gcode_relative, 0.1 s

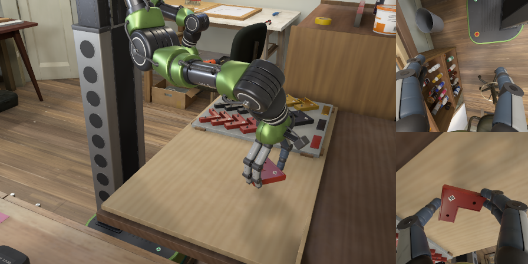R 603 -392 969, 0 -1 -100, -42 -91 1, 75, tips 0 -48 145, 12 42 147, -12 47 147. L 137 202 917, 25 -10 -96, -94 22 -27, 126, tips 0 75 145, 12 -74 147, -12 -74 147. Base. Camera 713 -1052 1420, -35 81 -48, 91 41 3

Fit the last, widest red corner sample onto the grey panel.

T1 G91 G1 X0.3 Y24.5 Z0.0 A0.0 B0.0 C0.0 S60.4
